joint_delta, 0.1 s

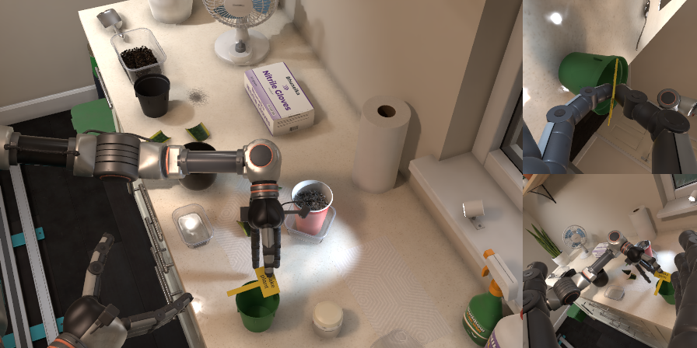R joints 34 55 40 133 -81 82 -53, 372 -320 432, 79 60 -7, 52 -74 -42, 126, tips 0 -75 145, 23 74 147, 0 74 147, -23 74 147. L joints 70 -12 -34 28 -97 86 -81, 641 -182 112, -25 -78 -57, -18 -54 82, 0, tips 0 12 144, 23 -99 133, 0 -3 146, -23 -99 133. Torso joints 679. Camera 314 -929 1324, 25 61 -75, 93 -37 1

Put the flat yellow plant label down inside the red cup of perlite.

R500501500500500500501500 L506499531520467514513501t500491496i500506505m500515492r500506505
